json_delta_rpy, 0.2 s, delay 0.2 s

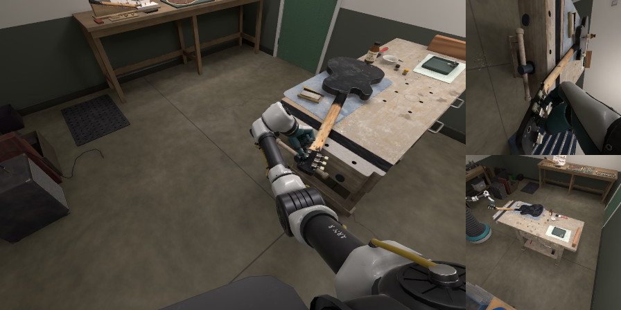R 498 -451 69, -58 -32 -75, 67 -71 -21, 8, tips 16 31 124, 16 62 125, 6 45 64, -10 43 56, -22 41 51. Base. Head -18 48. Camera 67 -28 661, 64 -20 -74, -31 -95 0

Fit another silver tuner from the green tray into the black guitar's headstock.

{"arm": {"grip": 0.00}}
